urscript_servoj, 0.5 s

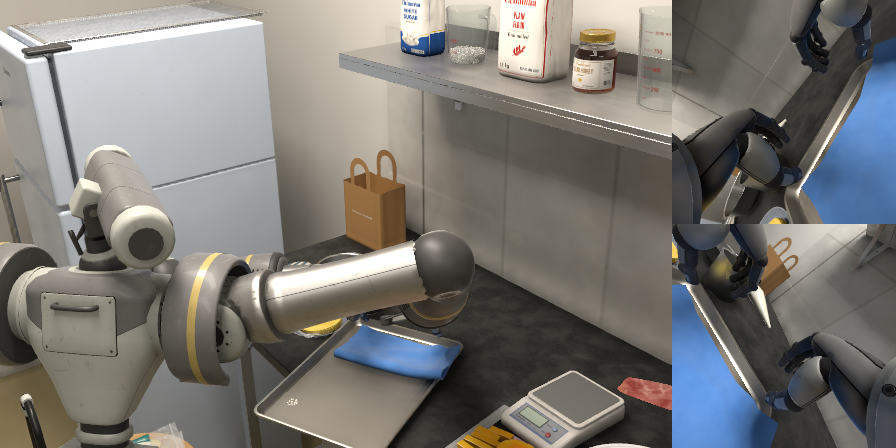R joints 15 109 -32 117 -8 -26 106, 560 -479 72, 34 -19 -92, 94 3 34, 35, tips 12 16 104, 18 63 105, 3 63 105, -11 63 102, -23 65 92. L joints 89 -21 -89 66 16 -63 58, 603 -338 67, 39 -6 -92, -71 61 -34, 35, tips 12 -16 104, 18 -63 105, 3 -64 105, -11 -64 103, -23 -65 92. Torso joints 195. Camera -757 -597 886, 89 22 -41, 21 -98 -5
servoj([0.2630, 1.9084, -0.5668, 2.0393, -0.1382, -0.4466, 1.8456]) # right
rq_move(144) # right
set_thumb([0.012, 0.016, 0.104]) # right
set_index([0.018, 0.063, 0.105]) # right
set_middle([0.003, 0.063, 0.105]) # right
set_ring([-0.011, 0.063, 0.102]) # right
set_little([-0.023, 0.065, 0.092]) # right
servoj([1.5558, -0.3676, -1.5475, 1.1586, 0.2773, -1.1052, 1.0146]) # left
rq_move(143) # left
set_thumb([0.012, -0.016, 0.104]) # left
set_index([0.018, -0.063, 0.105]) # left
set_middle([0.003, -0.064, 0.105]) # left
set_ring([-0.011, -0.064, 0.103]) # left
set_little([-0.023, -0.065, 0.092]) # left
set_torso([0.195])

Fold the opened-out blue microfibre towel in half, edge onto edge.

servoj([0.3104, 1.8739, -0.6215, 1.9764, -0.1947, -0.3926, 1.8642]) # right
rq_move(143) # right
set_thumb([0.013, 0.016, 0.104]) # right
servoj([1.6182, -0.3575, -1.4998, 1.2341, 0.3597, -1.2447, 1.0327]) # left
set_thumb([0.012, -0.015, 0.104]) # left
set_torso([0.194])
